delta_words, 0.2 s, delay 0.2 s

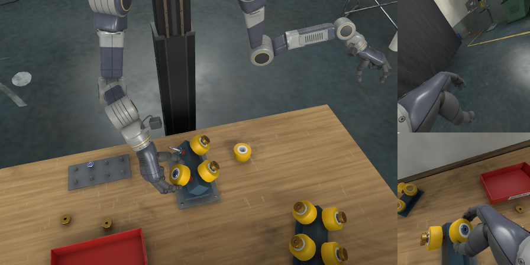R -60 755 486, 69 70 18, -16 39 -91, 52, tips 15 12 124, 23 79 125, 6 79 125, -10 43 56, -22 42 51. L 666 789 946, 20 97 -14, -94 23 26, 62, tips 15 -8 124, 24 -85 125, 6 -85 125, -10 -40 67, -21 -39 59. Base. Camera 870, 0 76 65, 100 0 0

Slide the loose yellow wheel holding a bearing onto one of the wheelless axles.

R right 2 down 1 tipleft 1 close 15t502530494i498484497m500486497r500500501l501499501 L right 0 open 1t500500500i500501500m500500500r500500500l500500500 B500500500
